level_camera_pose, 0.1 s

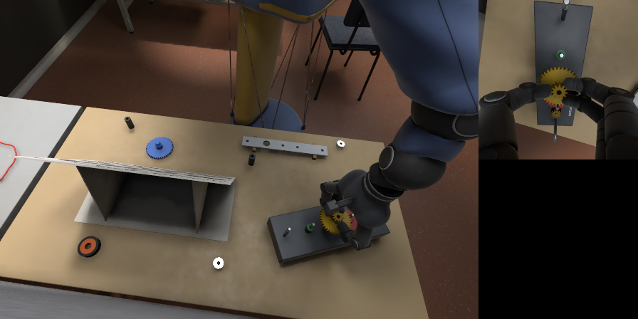R 256 543 181, -1 100 2, -24 -2 97, 16, tips 0 -22 159, 15 17 159, -15 17 160. Base. Camera 1472, 4 85 53, 100 -4 0
R564636295499600502476498597016t500500500i500500500m500500500 B500500500

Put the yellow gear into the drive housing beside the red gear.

R564637295499600502476498597002t500505498i500496498m500496498
